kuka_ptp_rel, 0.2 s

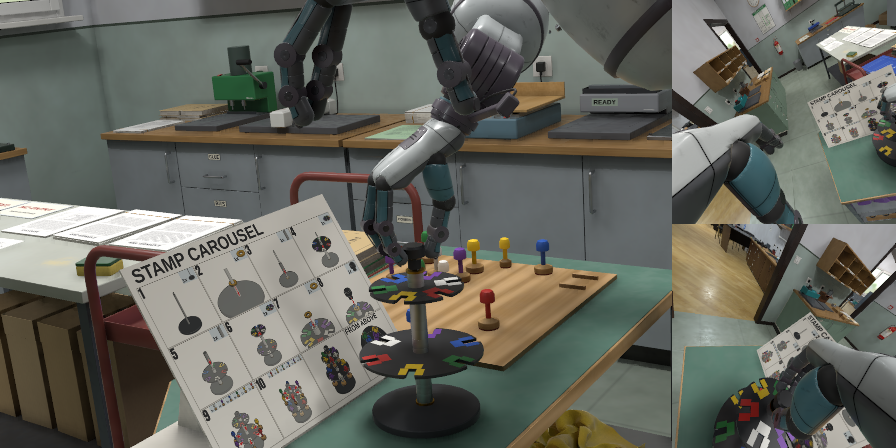R joints 124 10 -106 107 61 -60 80, 612 241 242, -1 1 -100, 87 50 0, 24, tips 22 36 153, 34 81 155, 8 80 154. L joints 32 74 34 111 79 -103 11, 511 604 488, 0 0 -100, -100 0 0, 119, tips 21 14 152, 30 -130 154, 6 -130 154. Torso joints 498. Base. Camera 242 1377 590, 38 -89 -25, -93 -36 -10

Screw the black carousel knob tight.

R: PTP_REL {A1 -0.10, A2 -4.68, A3 0.56, A4 -2.23, A5 1.98, A6 -13.82, A7 18.39}
R: GRIP(8.9)
L: PTP_REL {A1 -0.03, A2 0.09, A3 -0.28, A4 0.02, A5 -0.01, A6 0.18, A7 0.11}
